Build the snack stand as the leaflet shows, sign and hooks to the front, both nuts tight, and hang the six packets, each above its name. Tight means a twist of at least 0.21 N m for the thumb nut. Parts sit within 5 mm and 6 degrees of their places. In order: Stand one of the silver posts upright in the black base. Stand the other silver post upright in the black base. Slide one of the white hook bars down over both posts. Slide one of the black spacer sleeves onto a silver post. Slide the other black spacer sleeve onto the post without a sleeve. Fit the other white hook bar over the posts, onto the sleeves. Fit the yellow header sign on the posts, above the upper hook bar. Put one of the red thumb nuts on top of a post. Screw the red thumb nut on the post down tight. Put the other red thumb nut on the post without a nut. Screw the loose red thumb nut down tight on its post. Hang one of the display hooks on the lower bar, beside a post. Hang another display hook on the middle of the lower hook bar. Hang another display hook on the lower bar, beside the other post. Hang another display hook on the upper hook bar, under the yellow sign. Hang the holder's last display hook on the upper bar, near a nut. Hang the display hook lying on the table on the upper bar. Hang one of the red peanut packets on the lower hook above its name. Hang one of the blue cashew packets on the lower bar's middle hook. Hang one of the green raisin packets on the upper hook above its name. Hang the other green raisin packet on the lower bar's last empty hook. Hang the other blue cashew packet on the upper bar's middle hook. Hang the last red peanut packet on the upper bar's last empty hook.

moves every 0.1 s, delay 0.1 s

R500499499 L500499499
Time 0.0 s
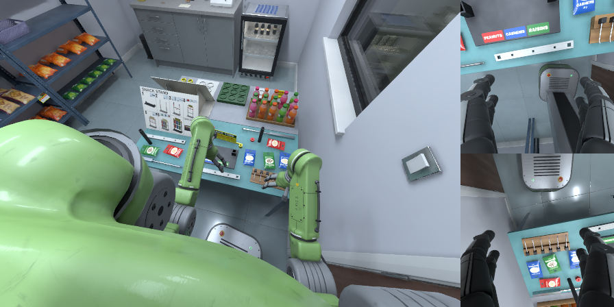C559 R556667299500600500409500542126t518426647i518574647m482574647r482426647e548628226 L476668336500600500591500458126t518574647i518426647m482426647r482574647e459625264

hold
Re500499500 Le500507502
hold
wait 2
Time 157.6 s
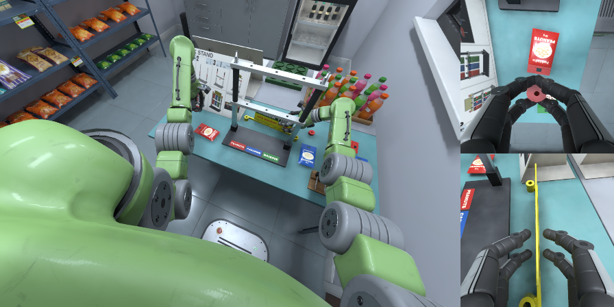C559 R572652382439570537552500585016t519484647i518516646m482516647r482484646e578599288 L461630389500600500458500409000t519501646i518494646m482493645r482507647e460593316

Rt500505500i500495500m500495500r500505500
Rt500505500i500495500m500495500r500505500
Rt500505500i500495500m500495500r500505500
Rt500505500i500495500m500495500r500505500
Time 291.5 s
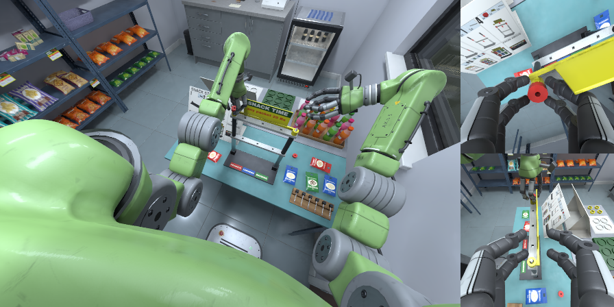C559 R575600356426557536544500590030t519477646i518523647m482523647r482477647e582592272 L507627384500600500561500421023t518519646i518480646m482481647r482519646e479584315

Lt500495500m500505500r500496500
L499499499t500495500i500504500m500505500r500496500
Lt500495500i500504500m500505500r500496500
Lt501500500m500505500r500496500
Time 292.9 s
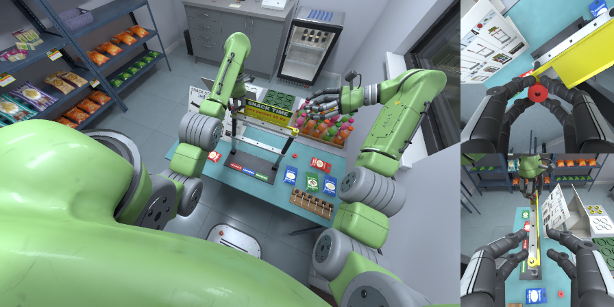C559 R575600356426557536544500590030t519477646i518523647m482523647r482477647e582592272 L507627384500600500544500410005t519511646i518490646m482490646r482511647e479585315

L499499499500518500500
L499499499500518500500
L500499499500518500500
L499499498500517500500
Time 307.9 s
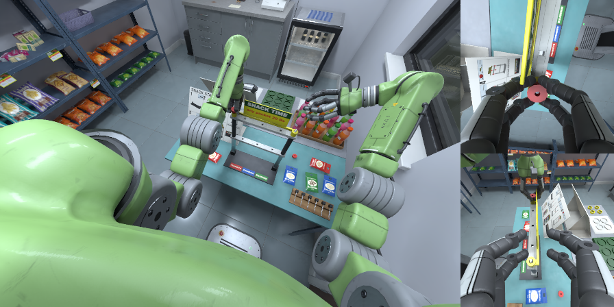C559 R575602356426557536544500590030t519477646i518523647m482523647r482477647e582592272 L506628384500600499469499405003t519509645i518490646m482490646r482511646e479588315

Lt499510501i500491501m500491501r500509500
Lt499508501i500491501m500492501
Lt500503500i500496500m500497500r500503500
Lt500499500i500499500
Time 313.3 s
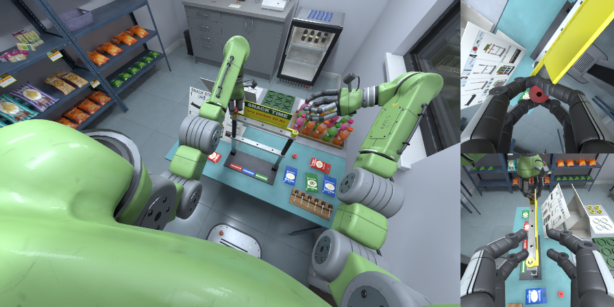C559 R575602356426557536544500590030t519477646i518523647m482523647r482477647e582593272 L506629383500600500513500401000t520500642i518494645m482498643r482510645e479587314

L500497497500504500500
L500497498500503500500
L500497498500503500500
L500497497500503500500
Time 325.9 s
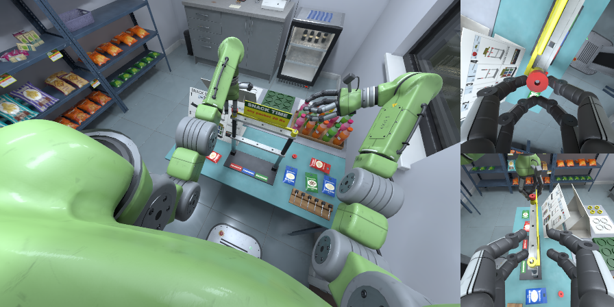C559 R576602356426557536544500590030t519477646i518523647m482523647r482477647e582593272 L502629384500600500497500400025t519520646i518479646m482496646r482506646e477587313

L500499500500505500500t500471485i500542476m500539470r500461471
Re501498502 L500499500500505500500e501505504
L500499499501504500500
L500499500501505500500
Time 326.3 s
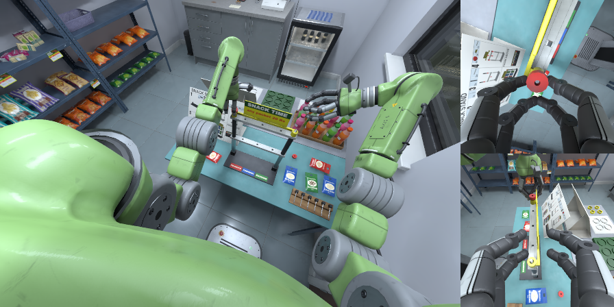C559 R576602356426557536543500590030t519477646i518523647m482523647r482477647e582592272 L502629384500600500490500400024t519519646i518480646m482496646r482505645e477588314

L500498500500505500500
L500498500500505500500
L500498499500505500500
L500499499500505500500
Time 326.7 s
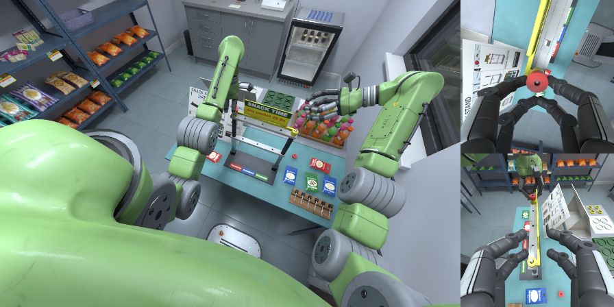C559 R575602356426557536544500590030t519477646i518523647m482523647r482477647e582592272 L502629385500600500484500401023t520519645i518480646m482496646r482505645e477588315

L499499499500505499500
L499499499500505499500
L499499498500505500500
L499499498500504500500
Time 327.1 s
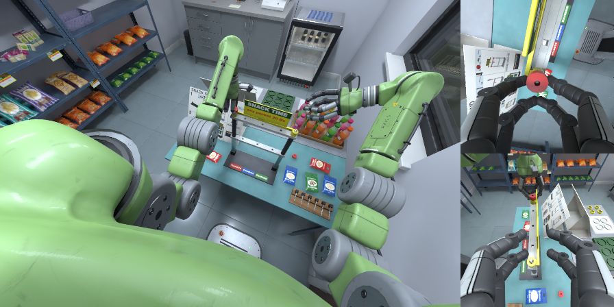C559 R575602356426557536544500590030t519477646i518523647m482523647r482477647e582592272 L502629385501600500477500403023t520519645i518480646m482496646r482505645e477588315

L500499499500503500500
Le501496502
L500499498500502500500
L499499498500502500500t498472486i501541476
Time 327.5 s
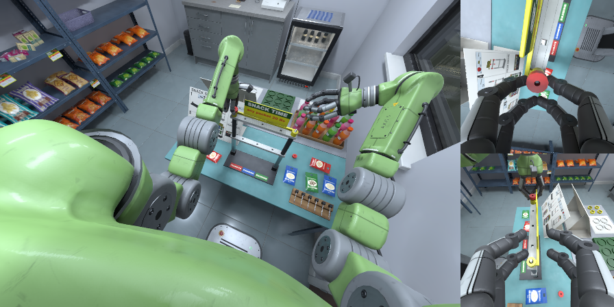C559 R575602356426557536544500590030t519477646i518523647m482523647r482477647e582592272 L502629385501600500473500404023t520519645i518480646m482496646r482505645e477588315

L500499498500503500500i501541476
Li501541476
L500499499500502500500i502541476
L499499499500503500500i502541476
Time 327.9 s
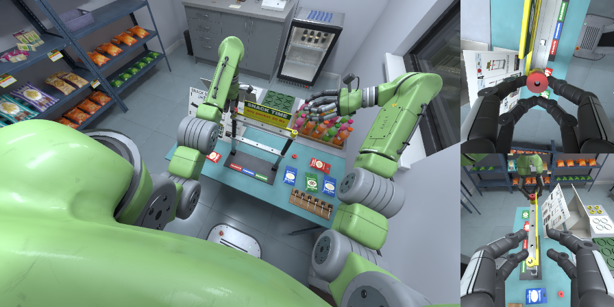C559 R575602356426557536544500590030t519477646i518523647m482523647r482477647e582592272 L502630385500600500471500404023t519519645i518480646m482496646r482505645e477588315

Li502540476
L499498498501502500500i502540476
L500498498500502500500i502540476
L500499499500503500500i502540476
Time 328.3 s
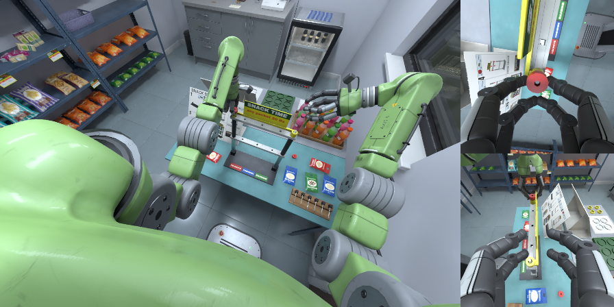C559 R575602356426557536544500590030t519477646i518523647m482523647r482477647e582592272 L502630385500600500469500405023t519519645i518480646m482496646r482505645e477589315

Li502540476
L500499498500503500500i502540476
Li502540476
L500499499500503500500i502540476
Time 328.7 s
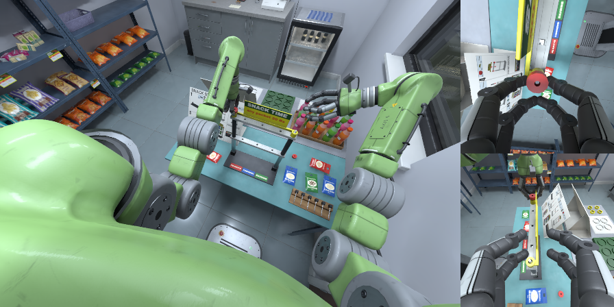C559 R575602356426557536544500590030t519477646i518523647m482523647r482477647e582592272 L502630385500600500467500406023t519519645i518480646m482496646r482505645e477589315

Li502540476
L499499498500502499500i502540477
L499499498500502499500i502540477
L500499499500503500500i502540476
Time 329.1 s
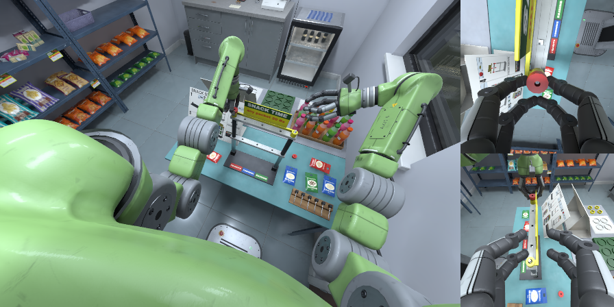C559 R575602356426557536544500590030t519477646i518523647m482523647r482477647e582592272 L502630386501600500465500406023t519519645i518480646m482496646r482505645e477589315

Li502540476
L500499498500503500500i502540476
Li502540477
L499499499501503500500i502540476
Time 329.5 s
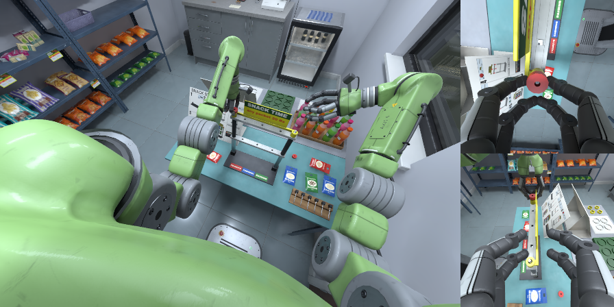C559 R575602356426557536544500590030t519477646i518523647m482523647r482477647e582592272 L502630386500600500463500407023t519519645i518480646m482496646r482505645e477589315

L500499498500500500500i502540476
L500499498i502540476
Li502540476
Li502540476
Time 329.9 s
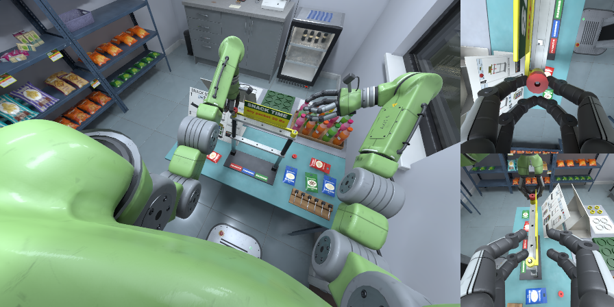C559 R575602356426557536544500590030t519477646i518523647m482523647r482477647e582592272 L502630386500600500463500407023t519519645i518480646m482496646r482505645e477588315

Li502540477
Li502540477
Li502540476
Li502540476
Li502540476
Li502540477
Lt500484494i502524490m500524486r500476487
Lt500498499i500503499m500503499r500497499
Lt500501500i500499500m500499500r500501500
Lt500501500i500499500m500499500
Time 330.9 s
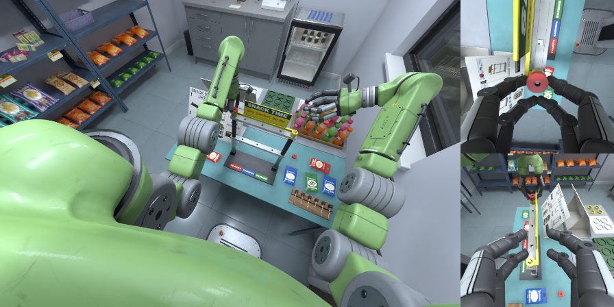C559 R576602356426557536544500590030t519477646i518523647m482523647r482477647e582592272 L502630386501600500463500407025t519520646i518479646m482495646r482507646e477588315

Lt500502500i500499500m500499499r500501499
Lt500502500i500499500m500498500r500502500
Lt499509500i500492500m500489500r500511500
Lt499512500i500488500m500479500r500521500
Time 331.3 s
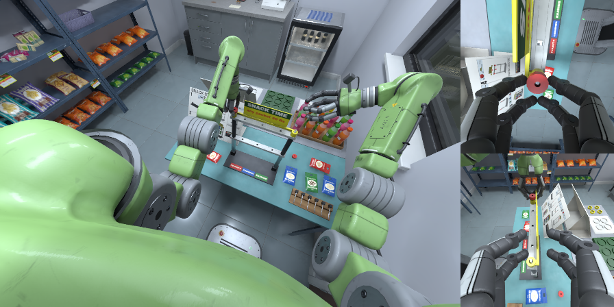C559 R575602356426557536544500590030t519477646i518523647m482523647r482477647e582592272 L502630386501600500462500407030t519523646i518477646m482492646r482509646e477588315

Lt500509500i500490500m500479500r500519500
Lt500503500i500496500r500513500
Lt500498500i500501500
Li500503500
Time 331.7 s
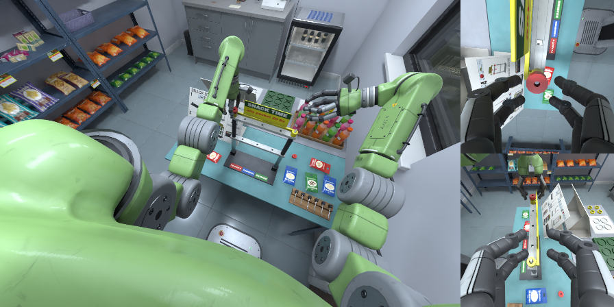C559 R575602356426557536544500590030t519477646i518523647m482523647r482477647e582592272 L502630386501600500462500407050t519533646i518467646m482471646r482529646e477588315

hold
hold
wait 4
L499496498
L499495498
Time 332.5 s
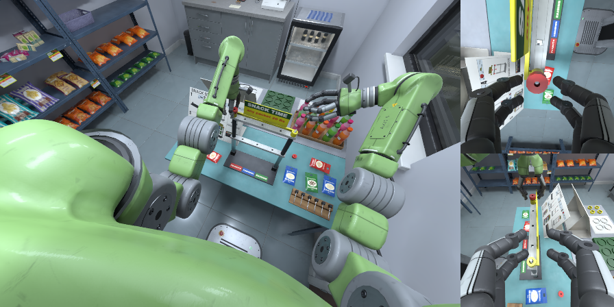C559 R575602356426557536544500590030t519477646i518523647m482523647r482477647e582592272 L502630386501600500462500407045t518531646i518470646m482470646r482530646e477588315

L499496499
hold
hold
L497495499
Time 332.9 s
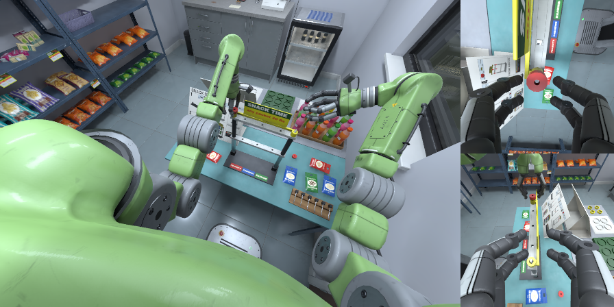C559 R575602356426557536544500590030t519477646i518523647m482523647r482477647e582592272 L502628386501600500462500407045t518531646i518470646m482470646r482530646e477588316

L492489498
L482487496500501500500
L472491494500502500500
L463498493500503500500
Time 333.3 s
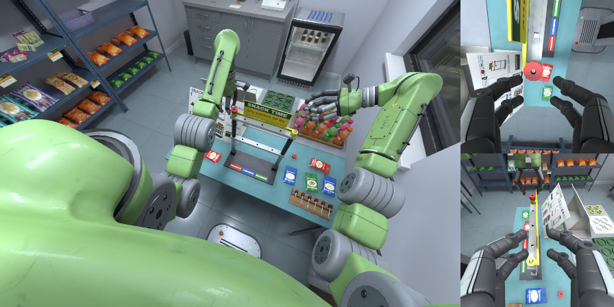C559 R575602356426557536544500590030t519477646i518523647m482523647r482477647e581592272 L497625385501600500461500408045t518531646i518470646m482470646r482530646e475585315

L459506493500503500500
L459512491
L461516489500501501500
L463519486
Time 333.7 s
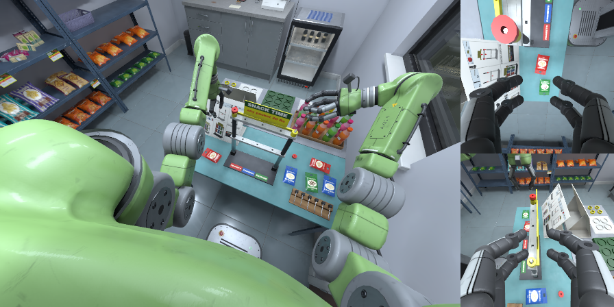C559 R576602356426557536543500590030t519477646i518523647m482523647r482477647e582592272 L481628383501600500458501409045t518531646i518470646m482470646r482530646e468589311

L465521485
L467522484
L467523483
L466523482
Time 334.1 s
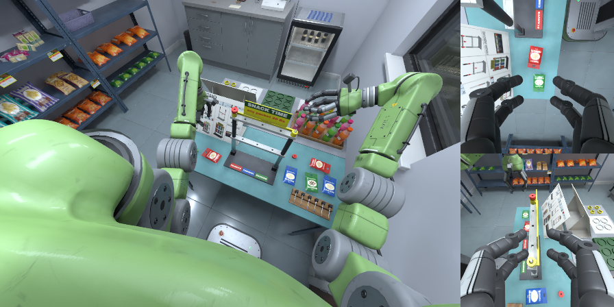C559 R576602356426557536543500590030t519477646i518523647m482523647r482477647e582592272 L466637377500600501458501409045t518531646i518470646m482470646r482530646e462597304

L465522482
L465523482
L465523482
L465523483
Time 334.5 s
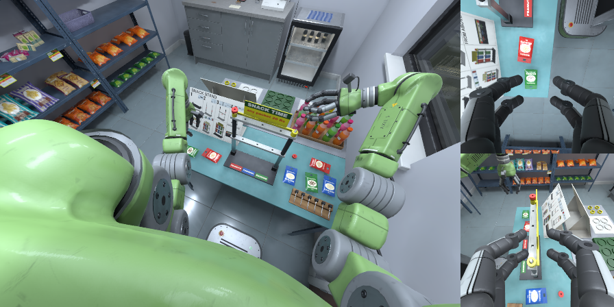C559 R576602356426557536543500590030t519477646i518523647m482523647r482477647e582592272 L451647371500600500458501409045t518531646i518470646m482470646r482530646e457605297

L466523484
L470521487e492519493
L475519489
L480515492
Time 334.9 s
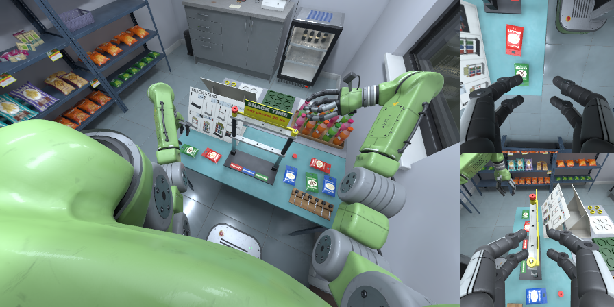C559 R576601356426557536544500590030t519477646i518523647m482523647r482477647e582591273 L437655366501600500458501409045t518531646i518470646m482470646r482530646e453611292

L486510494
L493505495
hold
L500499499500500500500
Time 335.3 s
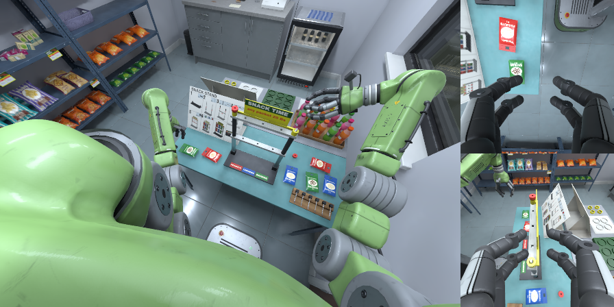C559 R576601356426557536544500590030t519477646i518523647m482523647r482477647e582591272 L432659364500600500458500409045t518531646i518470646m482470646r482530646e451615290

L500499499
hold
B501500500
B507497500
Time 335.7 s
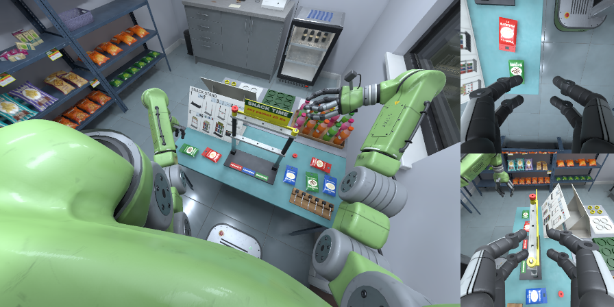C559 R576601356426557536544500590030t519477646i518523647m482523647r482477647e582591273 L432659364500600500458500409045t518531646i518470646m482470646r482530646e451615291

B518492500
B530486499
B538483499
B542481499
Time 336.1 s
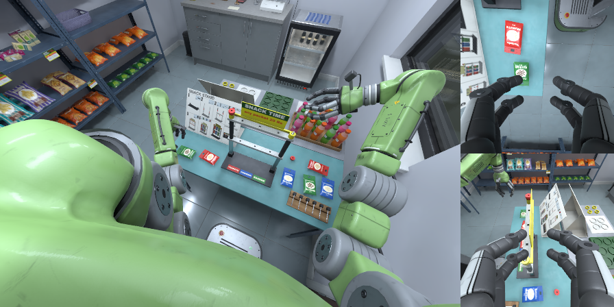C559 R577600357427557536544499590030t519477646i518523647m482523647r482477647e583591274 L434659365501600500458501409045t518531646i518470646m482470646r482530646e452615292

B541482499
B534485499
B523490499
B510495500
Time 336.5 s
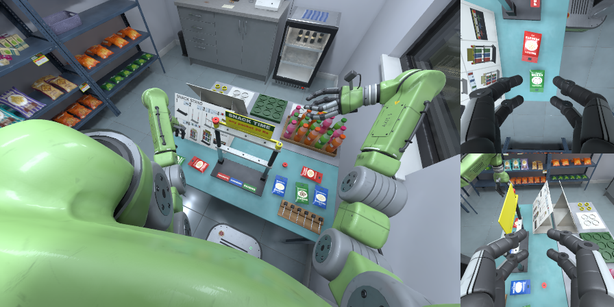C560 R575602355426557536544500590030t519477646i518523647m482523647r482477647e578591269 L431659363500600499458499409045t518531646i518470646m482470646r482530646e447615287

hold
hold
hold
hold
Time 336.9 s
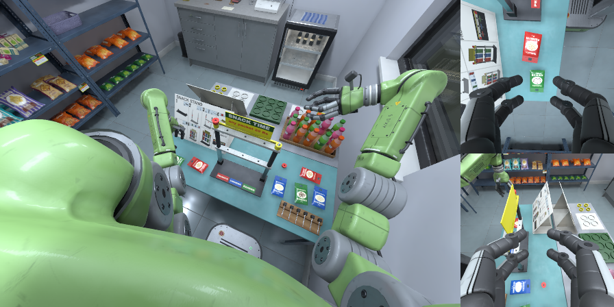C559 R576600356426557536544499590030t519477646i518523647m482523647r482477647e583591273 L432658364501600500458501409045t518531646i518470646m482470646r482530646e452615291

hold
hold
hold
hold
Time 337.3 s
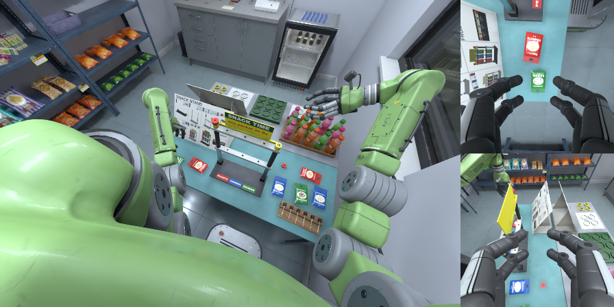C559 R576601356426557536543500590030t519477646i518523647m482523647r482477647e582591272 L432659364500600500458500409045t518531646i518470646m482470646r482530646e450615290

hold
hold
R502506499498500497500t500501500i500497499m500497499r500503499
R506513500497500493500t500505499i500492498m500492498r500508498
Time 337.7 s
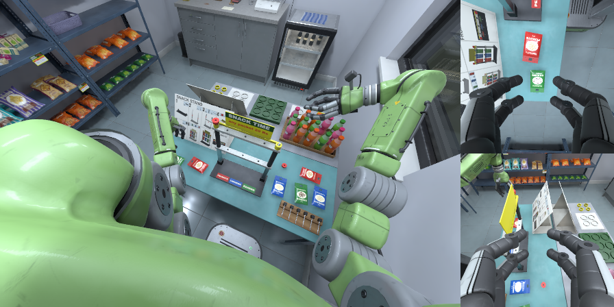C559 R576600356426557536544499590030t519477646i518523647m482523647r482477647e583591273 L432659364500600500458500409045t518531646i518470646m482470646r482530646e451615291

R509520500495500489500t500501499i500497499m500497499r500502499
R511524499494499486500t500499501i500502501m500502501r500498501
R511526499493499485500t500498501i500504501m500504501
R510525499493500484500
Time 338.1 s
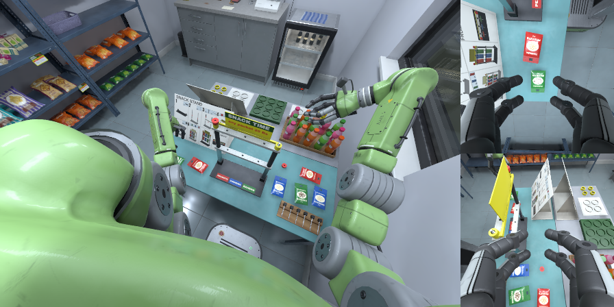C559 R580610356437571530543500591026t519478646i518520646m482520646r482480646e581590274 L432659364500600500458500409045t518531646i518470646m482470646r482530646e451615290

R509524499494500484500
R509525499494500484500
R509527499493500485500
R509528499493500485500
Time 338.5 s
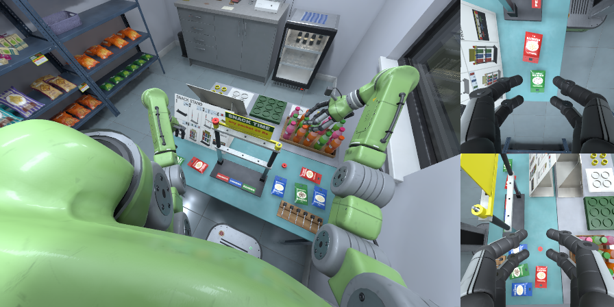C559 R585622356454586522542500591028t519478647i518522646m482522647r482479647e579592277 L432659364500600500458500409045t518531646i518470646m482470646r482530646e451615291

R507530500494500486500
R504533500495500488500
R503536499496500489500
R501540499497500491500
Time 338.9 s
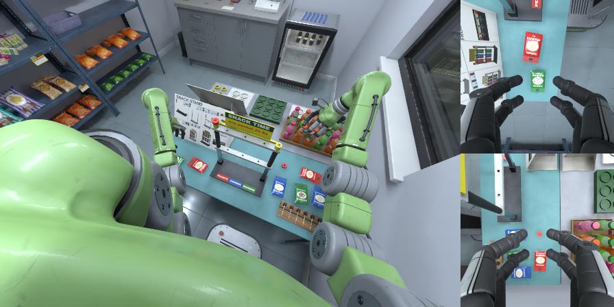C559 R588636356471595513542501591028t519478647i518522646m482522647r482478647e576596280 L432659364500600500458500409045t518531646i518470646m482470646r482530646e451615290

R500542499497500492500
R500544500497500492500
R500543501497500491500
R500541501498500492500
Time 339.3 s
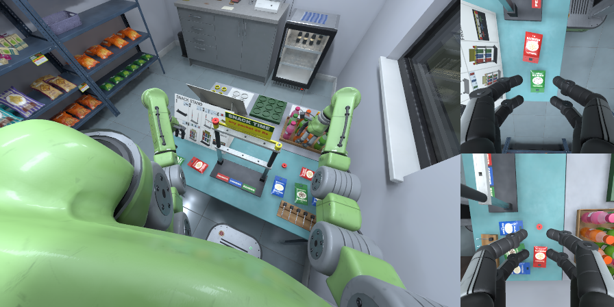C559 R588654356482598507542501591028t519478647i518522646m482522647r482478647e572605281 L432659364500600500458500409045t518531646i518470646m482470646r482530646e451615291

R501541500498500492500
R502542500498500492500
R501539501498500492500
R501534501498500493500
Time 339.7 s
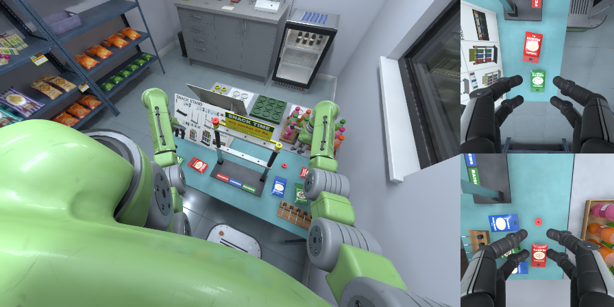C559 R589672357493600502542501591028t519478647i518522646m482522647r482478647e569610282 L432659364500600500458500409045t518531646i518470646m482470646r482530646e451615290

R501526501499500495500
R501517500500500497500e498504504 Le500499501
R501508499
hold
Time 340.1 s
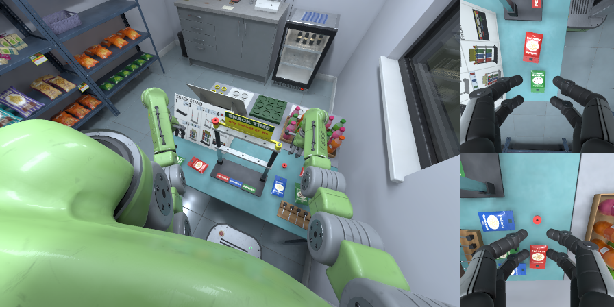C559 R590682358499600499542501591028t519478647i518522646m482522647r482478647e568610284 L432658364500600500458500409045t518531646i518470646m482470646r482530646e451614290

hold
hold
R500500498e500498501 Le500501501
R500503498e500501502 L500503499
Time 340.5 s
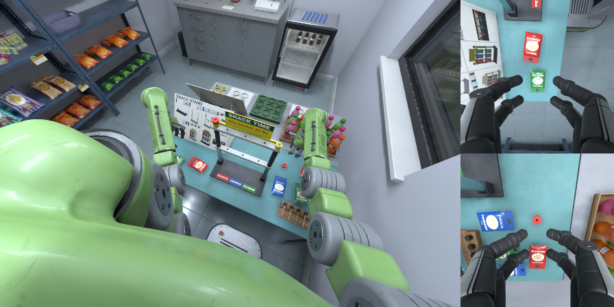C559 R590681358500600500542500591028t519478647i518522646m482522647r482478647e567611284 L432658364500600500458500409045t518531646i518470646m482470646r482530646e451614291

R500509498e500508501 L501509499e500510501
R500517498e500516501 L501517498e501517501
R500523499e500523502 L501523499e500524501
R500527499e500524503 L500527499e500527501
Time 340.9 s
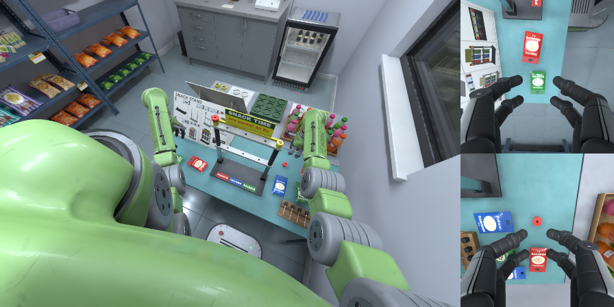C559 R590682358500600500542500591028t519478647i518522646m482522647r482478647e567610284 L432658364500600500458500409045t518531646i518470646m482470646r482530646e451613291

R500528499e501522503 L500529499e500528501
R500525498e500522502 L500525499e500525501
R501522498e500522501 L500522498e500523501
R501522498e500522502 L500521498e500523501
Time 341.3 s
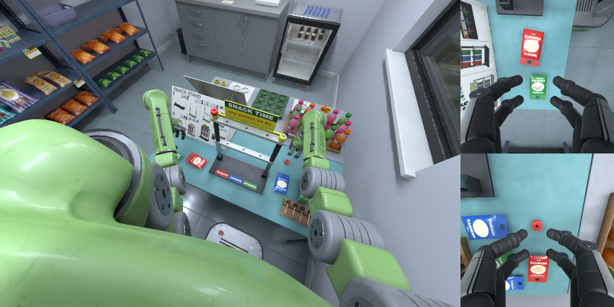C559 R590684358499600500542500591028t519478647i518522646m482522647r482478647e567610284 L432660364500600500458500409045t518531646i518470646m482470646r482530646e451614290

R500522498e500522502 L501522498e500523501
R500522498e500521502 L501522499e500523501
R500521498e500520502 L501521499e500522501
R501520498e500520502 L500519499e500521501
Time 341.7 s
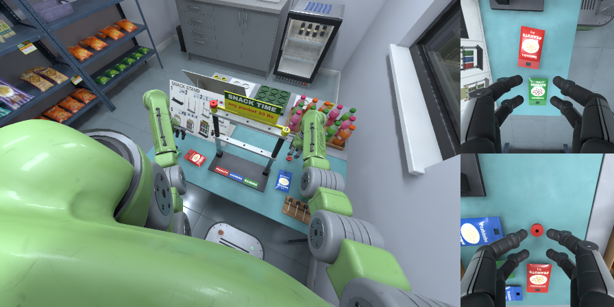C559 R590684358500600500542500591028t519478647i518522646m482522647r482478647e567611284 L432660364500600500458500409045t518531646i518470646m482470646r482530646e451614290

R500515499e500520501 L500515499e500518502
R500508498e500514501 L500508498e500512502
Re500505502
hold
